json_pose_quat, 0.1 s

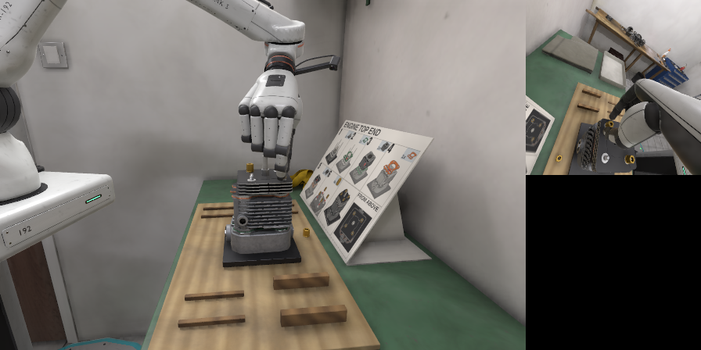R 627 120 1006, 0 1 -100, -4 -100 -1, 9, tips 22 45 176, 22 88 178, 9 63 96, -14 58 88, -31 56 80. Base. Camera 686 -410 1144, -18 94 -28, 98 18 -1
{"arm": {"position": [0.627, 0.120, 1.006], "rotation": [0.003, -1.000, 0.022, 0.002], "gripper": 0.009, "thumb": [0.022, 0.045, 0.176], "index": [0.022, 0.088, 0.178], "middle": [0.009, 0.063, 0.096], "ring": [-0.014, 0.058, 0.088], "little": [-0.031, 0.056, 0.080]}, "base": [0.000, 0.000, 0.000]}

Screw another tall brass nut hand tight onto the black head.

{"arm": {"position": [0.626, 0.121, 1.008], "rotation": [-0.001, -0.982, -0.188, 0.000], "gripper": 0.008, "thumb": [0.021, 0.045, 0.176], "index": [0.022, 0.087, 0.178], "middle": [0.009, 0.062, 0.103], "ring": [-0.014, 0.058, 0.090], "little": [-0.030, 0.056, 0.082]}}
